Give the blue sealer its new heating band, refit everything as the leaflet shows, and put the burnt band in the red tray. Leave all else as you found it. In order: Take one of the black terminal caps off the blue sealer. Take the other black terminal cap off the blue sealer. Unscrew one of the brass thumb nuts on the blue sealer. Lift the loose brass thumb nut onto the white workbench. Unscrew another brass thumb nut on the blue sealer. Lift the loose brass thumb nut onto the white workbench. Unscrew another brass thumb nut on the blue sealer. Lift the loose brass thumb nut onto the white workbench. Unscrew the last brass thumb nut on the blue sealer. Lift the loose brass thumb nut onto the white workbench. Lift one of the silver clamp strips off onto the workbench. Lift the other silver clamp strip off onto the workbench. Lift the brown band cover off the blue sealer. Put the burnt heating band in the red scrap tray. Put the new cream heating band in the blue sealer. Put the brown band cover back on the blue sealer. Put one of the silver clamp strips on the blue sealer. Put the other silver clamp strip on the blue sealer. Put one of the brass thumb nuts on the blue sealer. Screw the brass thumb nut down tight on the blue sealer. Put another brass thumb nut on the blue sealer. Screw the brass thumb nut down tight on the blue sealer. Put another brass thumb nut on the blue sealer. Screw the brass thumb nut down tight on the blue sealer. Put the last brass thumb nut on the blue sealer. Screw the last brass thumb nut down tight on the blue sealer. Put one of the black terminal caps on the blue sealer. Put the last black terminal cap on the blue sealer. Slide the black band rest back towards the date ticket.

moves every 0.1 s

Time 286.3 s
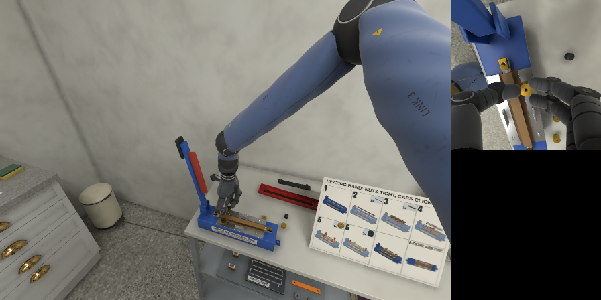C533 R503667394500600500558500581011t500481659i515513660m485516660e565499351

R499504499e508514506
R499503499e509515506
R499503499e509514505
R499503499e506512504
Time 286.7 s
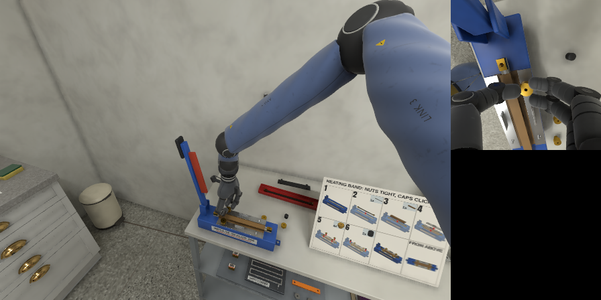C533 R504669395500600500558500581011t500481660i515513660m485516660e569504353

Re502507503
Rt500508496i500497498m500492495
hold
hold
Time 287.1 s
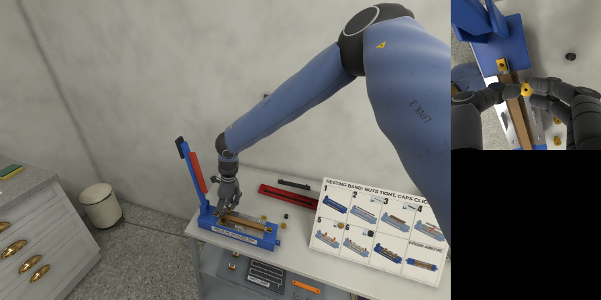C533 R504669395500600500558500581011t500481659i515513660m485516660e570505353

R499500499500521500500i500496498e523525507
R499500499500543500500
R501500499500551500500
R500500499500552500500
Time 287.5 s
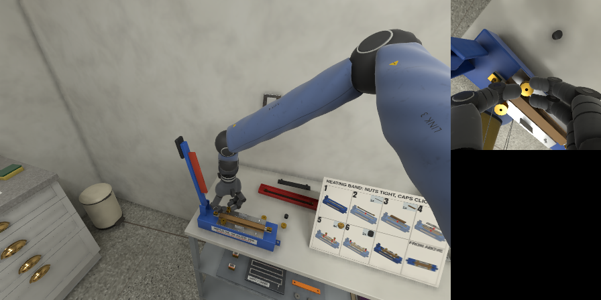C533 R503669395500600500595500532011t500482659i515514661m485517660e579514355

R499500498500551500500
R499500498500551499500
R500500498500550500500e513521503
R500500498500549500500
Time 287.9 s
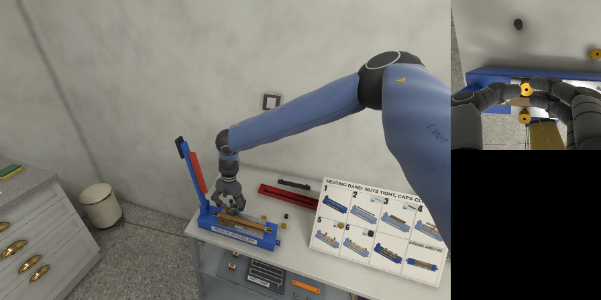C533 R504669395499600500590501457011t500481659i515514661m485516660e587523356

R500500498500549500500
R499500498500549500500
R499500498500549499500e508520502
R499500498500549500500
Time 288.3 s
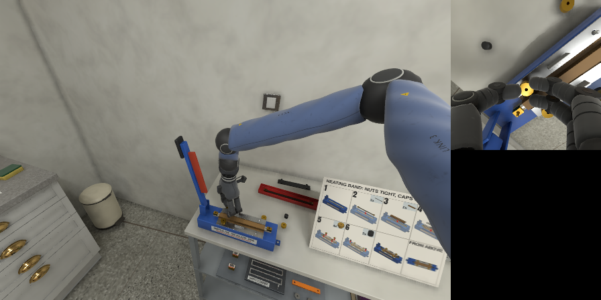C533 R504669395500600501536501407011t500481659i515514661m485516660e592532357

R499500498500548500500e504517502
R499500498499545500500e500511502
R498500498499544500500
R498500498500545500500e506518501
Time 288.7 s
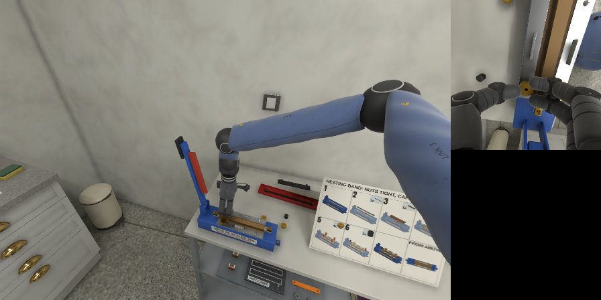C533 R504670395500600500467500406011t500481659i515514661m485516660e595538358

R498500498500547500500
R498500498500548500500e505520501
R498500499500548500500
R498500499500548500500e506518500
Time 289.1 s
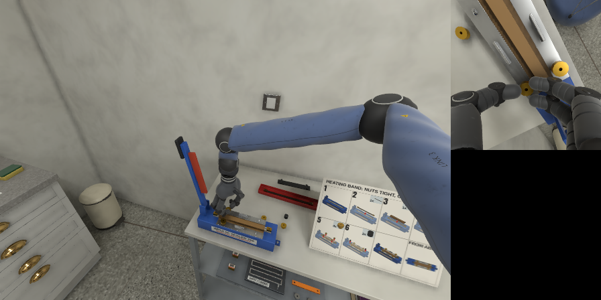C533 R504670395500600500412500453011t500481659i515514661m485516660e597546358

R498500499500549500500
R498500499500549500500
R498500499500549500500e504516500
R498500499501549500500
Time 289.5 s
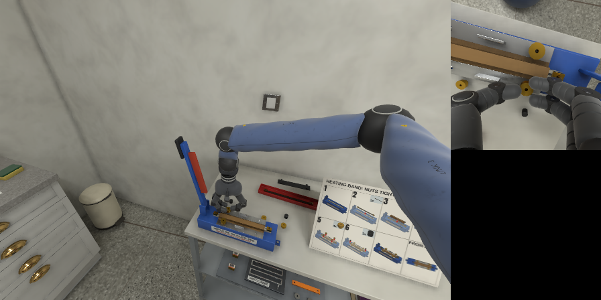C533 R504670395500600500401500516011t500481659i515514661m485516660e599552358

R498500499501549500500
R499500499500548501500
R499500499500547501500
R499500499500547500500e501512500
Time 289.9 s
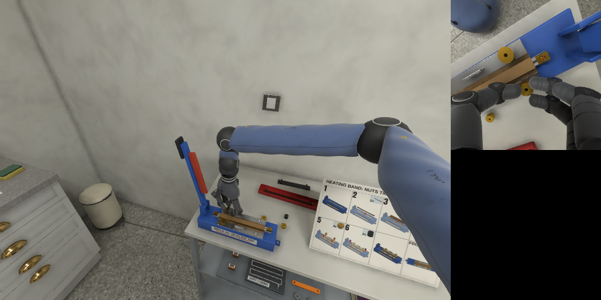C533 R504670395500600500447500585011t500481659i515514661m485516660e601560357

R499500499500539500500
R499500499501520500500
hold
hold
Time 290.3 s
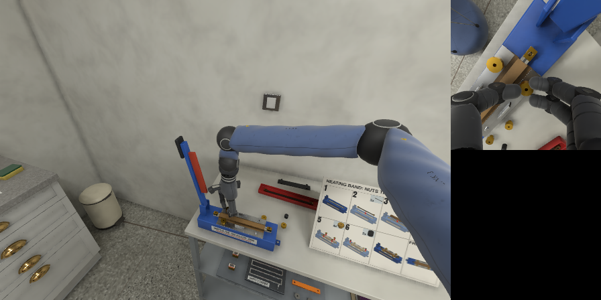C533 R504669395499600500472499596011t500481659i515514661m485516660e601562357

R499500499500498499500t500506497i500495497m500493497e496495502
R499500499500497499500t500502499i500498499m500497499e496490501
R499500499500492500500t500499500i500501500m500501500e498486501
R500500499500484500500t500498500i500502500m500502500e500493501
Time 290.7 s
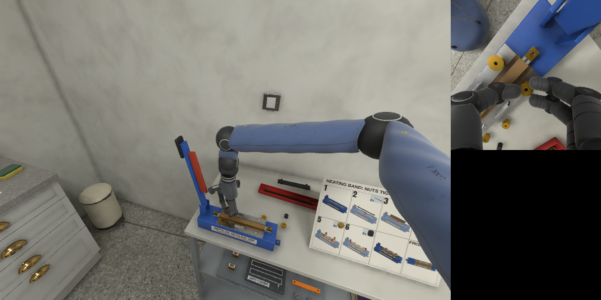C533 R504669395500600500463500593012t500481659i515514660m485516660e600557357

R500500499500470500500t500496500i500504500m500504500
R499499500500458500500t500495500i500505500m500505500
R499498500500453500500t500495500i500508500m500505500
R499498499500452500500t500497500i500506500e497486500
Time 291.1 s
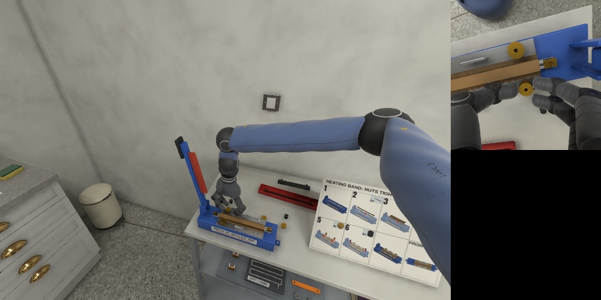C533 R504670395500600500415500553023t500476659i515521661m485522660e600554357

R499498499500453500500
R499498499500453500500t500500499
R499498500500453500500e495483501
R499500499500453499500
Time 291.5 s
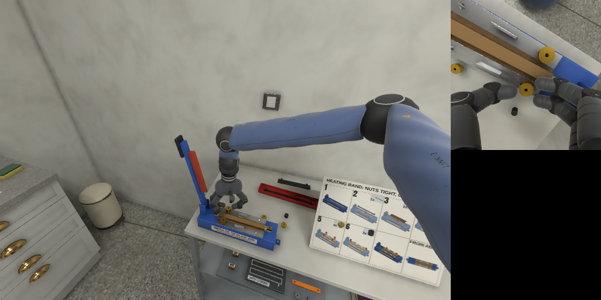C533 R504670395500600500402500482025t500475658i515523661m485523660e598547358

R498499499500453500500
R499500499500453500500
R500497500500453500500e492483500
R500498499500453500500
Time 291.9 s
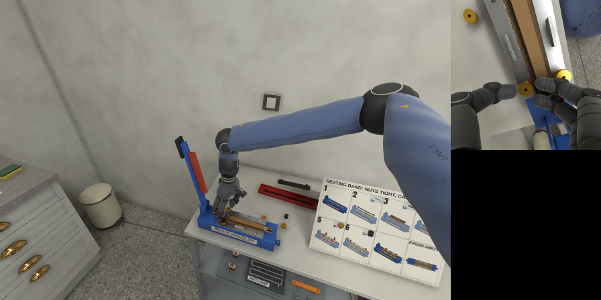C533 R504670395500600500439500421025t500475658i515523661m485523660e595540358

R499498499500452500500
R498499499500451500500e489484500
R498498500500452500500
R499498500500451500500
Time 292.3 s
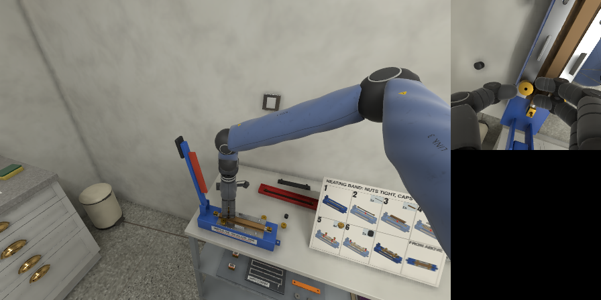C533 R504670395500600500510500401025t500475658i515523661m485523660e591531357

R500499499500451500500e489483499
R499499499500451500500
R499498500500451500500
R500498499500451500500e487482498
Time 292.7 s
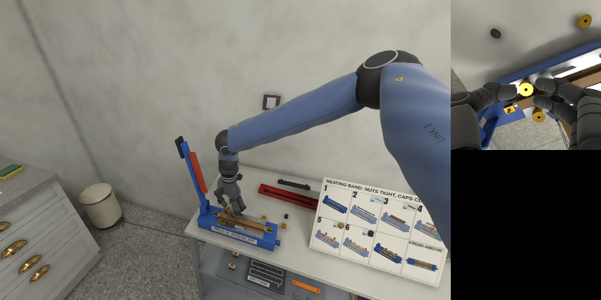C533 R504670395500600500569500428025t500475658i515523661m485523660e586523357

R499499499500450500500
R498498499500451500500
R499499499500451500500e484482497
R499498500500451500500
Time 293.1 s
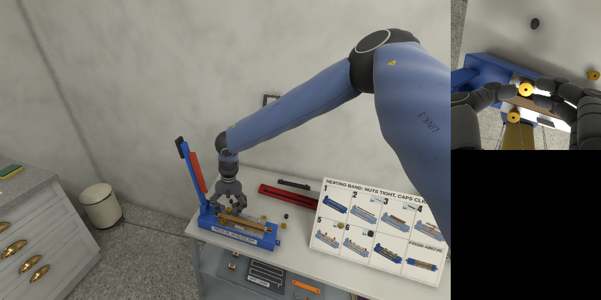C533 R504670395500600500600500506025t500475658i515523661m485523660e578514355

R499498499500450500500
R499499499500450500500
R500499500500450500500e479483495
R499498500500453500500
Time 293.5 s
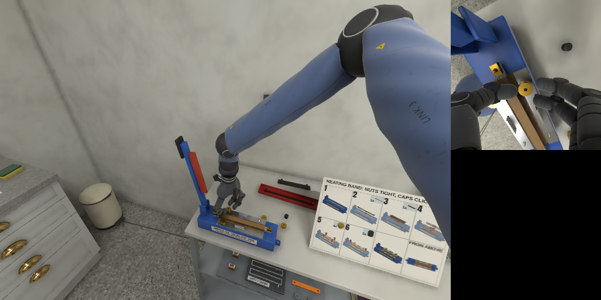C533 R504670395500600500567500574025t500475658i515523661m485523660e570505353

R499498499500471500500
R499499499
hold
hold
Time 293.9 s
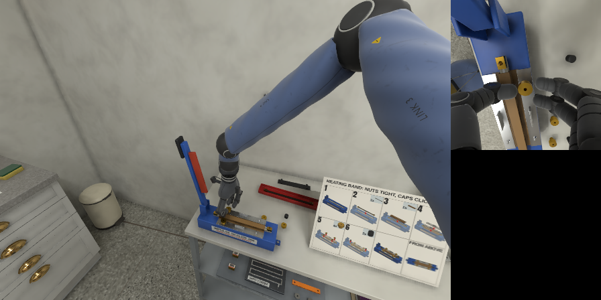C533 R504670395500600500554500584025t500475658i515523661m485523660e567502352

R499498499500500500500t500505500i500495499m500496500
Ri500494499m500495500
hold
Rt500500501i500495500m500495500
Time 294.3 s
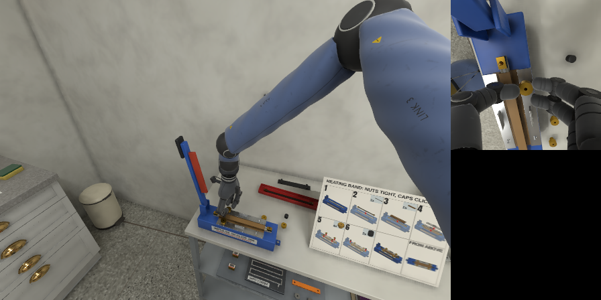C533 R504669395500600500554500584017t500479658i515518660m485518660e567502352

Rt500498500i500495500m500495500
Rt500498500m500495500
Ri500495500m500495500
Ri500495500m500495500
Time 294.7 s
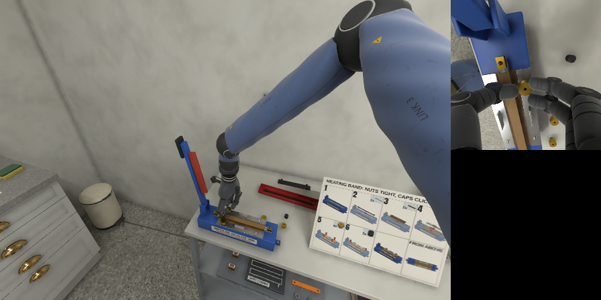C533 R504669395500600500554500584014t500477659i515513660m485514660e567502352

Ri500495500m500501500
Rt500503499i500499499m500499499
Rt500506498i500498498m500497498
Rt500508497i500496497m500495497
R499500498500504500500
R499500499500522500500t500505498i500496498e517518506
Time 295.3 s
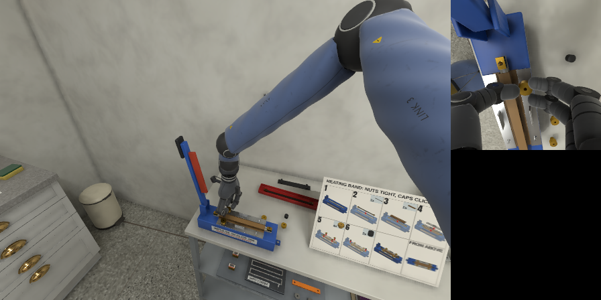C533 R504669395500600500556500583012t500479658i515513661m485514660e567502352

R499500499500541500500i500495497
R499500499500550500500t500506497m500493497
R499500499500552500500t500507496i500494496
R498500499500551500500
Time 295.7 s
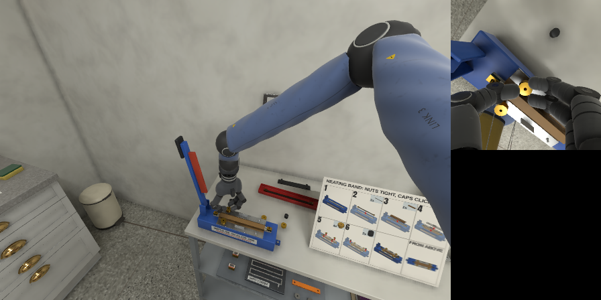C533 R504669395500600500596500528012t500479659i515513661m485514660e578512355

R498500499501550500500e515522505
R498500499501549500500m500493496
R498500499500549500500
R498500499500549500500e511523504
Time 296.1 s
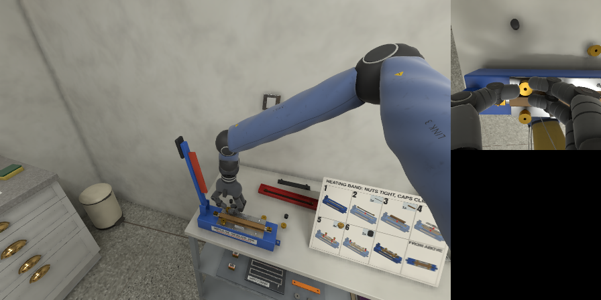C533 R504670395500600500592500461012t500479658i515513660m485514660e585521356

R498500499500548500500
R498500499500549500500
R498500499500549500500e511521502
R498500500500549500500
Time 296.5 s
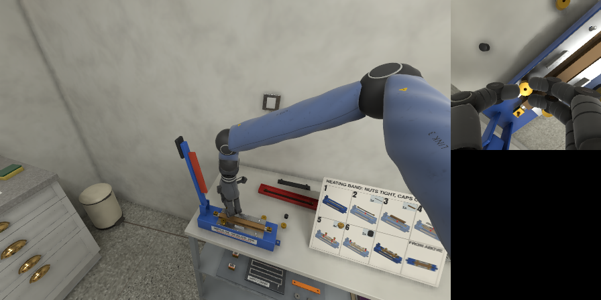C533 R504670395500600500532500405012t500479658i515513660m485514660e590530357

R498500500500549500500
R499500500500549500500e507522502
R499500500500549500500
R499500499500549500500
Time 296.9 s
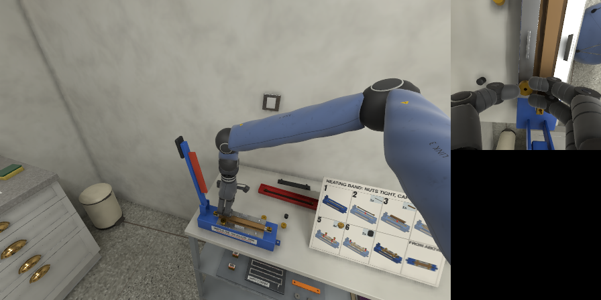C533 R504670395500600500458500409012t500479658i515513660m485514660e595538358

R499500500500548500500e505519501
R499500500500548500500
R499500499500549500500
R499500499500549500500e505519500
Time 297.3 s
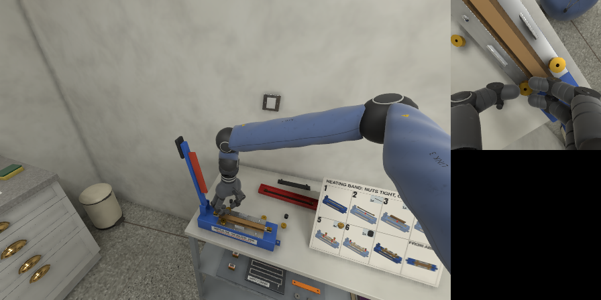C533 R504670395500600500407500463012t500479658i515513660m485514660e598547358

R499500499500548500500
R499500499500547500500
R500500499500547499500e503516500
R500500499500546499500
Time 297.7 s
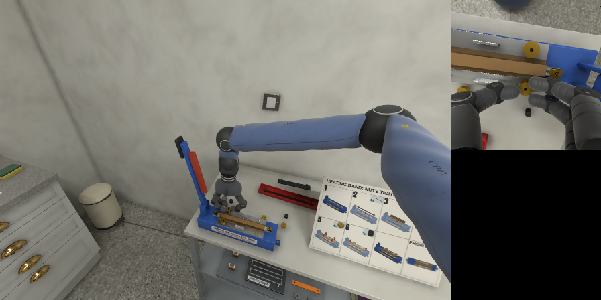C533 R504669395500600500404500527012t500479658i515513660m485515660e599553358

R500500499500546500500e504514500
R500500498500547500500i500495497
R500500498500547500500
R500500498500539500500
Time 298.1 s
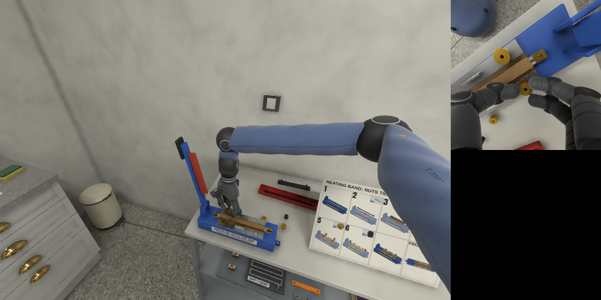C533 R504670395500600500453500588012t500479658i515513660m485515660e601560357

R499500498500520500500
R499500498500505500500
hold
hold
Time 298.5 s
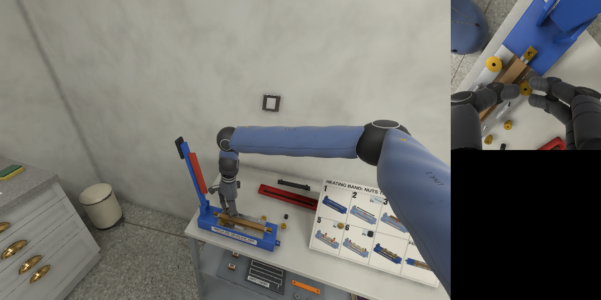C533 R504670395500600500471500596012t500480658i515513660m485515660e601562357

R499500498500498499500t500504498i500497499m500495498
R499500498500497499500t500501500i500499500m500499500e496487501
R499500498500491500500t500499500i500501500m500501500
R500500498500483500500t500497500i500503500m500503500
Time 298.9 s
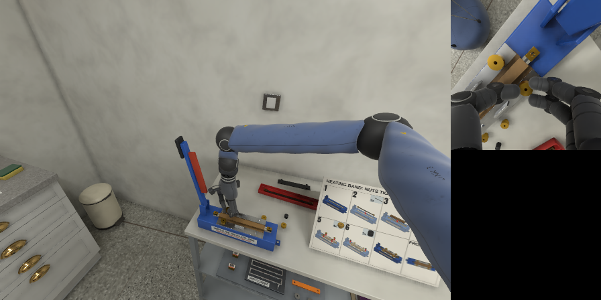C533 R504670395500600500461500592013t500479658i515514660m485515660e600558357

R500499499500470500500t500495500i500504500m500504500
R499499499500459500500t500494500i500509500m500507500e498487501
R498499499500454500500t500498500m500506500
R499499499500453500500i500505500
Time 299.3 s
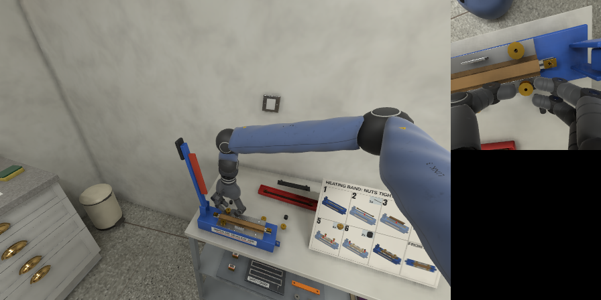C533 R504672395500600500415500552025t500474658i515522660m485522660e599554358

R499500499500453500500e497486500
R499497500500453500500t500501500
R499498499500453499500
R499498500500453500500
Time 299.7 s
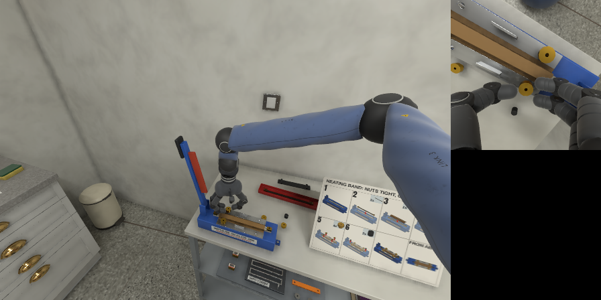C533 R504670395500600500402500481025t500475658i515523660m485523660e597546358

R499499499500453500500e495485500
R499498499500452500500
R499498499500451500500
R499499499500452500500e490483500
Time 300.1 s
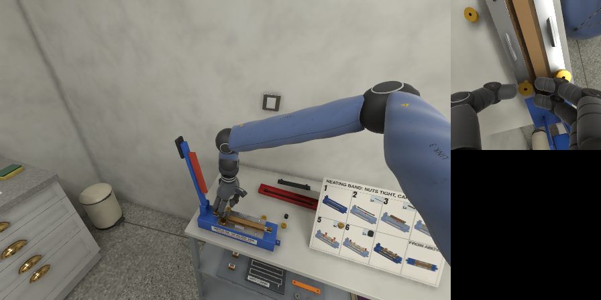C533 R504670395500600500440500420025t500475658i515523660m485523660e595539358

R499499499500452499500
R499498500500451500500
R500499500500451500500
R500498500500451500500e489483499
